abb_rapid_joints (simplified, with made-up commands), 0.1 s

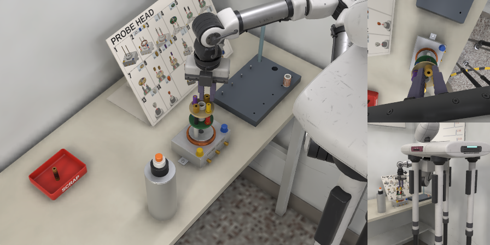R joints 64 109 -81 128 -69 86 118, 602 20 190, -1 0 -100, -80 -60 0, 17. Torso joints 687. Base. Camera -97 766 1258, 48 -45 -76, -70 -72 -1
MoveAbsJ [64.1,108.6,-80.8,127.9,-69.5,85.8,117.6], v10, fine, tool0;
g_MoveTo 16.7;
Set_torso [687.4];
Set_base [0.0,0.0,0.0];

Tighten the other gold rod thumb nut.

MoveAbsJ [64.1,109.2,-81.2,127.9,-69.6,85.2,148.0], v30, fine, tool0;
g_MoveTo 11.7;
Set_base [0.1,0.0,0.0];
